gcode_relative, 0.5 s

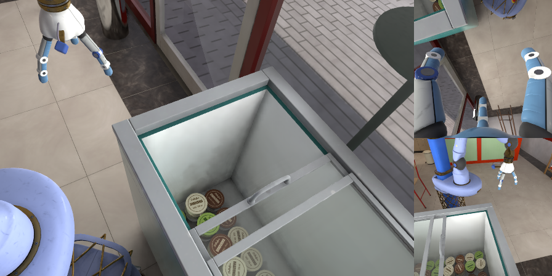R 468 21 1033, 0 0 -100, 0 100 0, 142, tips 0 -82 147, 71 41 147, -71 41 147. Camera 9 -366 1548, 56 5 -83, 25 -96 11

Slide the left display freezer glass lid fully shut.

G91 G1 X-7.2 Y-38.2 Z0.0 A0.0 B0.0 C-3.4 S110.0
M100 (thumb) 0.0 16.9 0.3
M100 (index) -18.3 -10.3 0.4
M100 (middle) 18.3 -10.3 0.4
